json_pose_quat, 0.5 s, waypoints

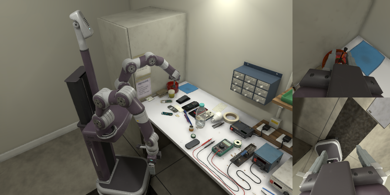R 367 -272 28, 0 0 -100, 0 -100 0, 94. L 409 614 123, -8 77 -64, 98 -4 -18, 34. Camera 563 -998 1030, -22 80 -56, 97 20 -9
{"right": {"position": [0.367, -0.272, 0.028], "rotation": [0.002, -1.000, 0.000, 0.000], "gripper": 0.094}, "left": {"position": [0.409, 0.614, 0.123], "rotation": [0.349, -0.678, -0.598, -0.246], "gripper": 0.034}}

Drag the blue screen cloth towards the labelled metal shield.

{"left": {"position": [0.455, 0.624, 0.139], "rotation": [0.243, -0.766, -0.552, -0.221], "gripper": 0.053}}
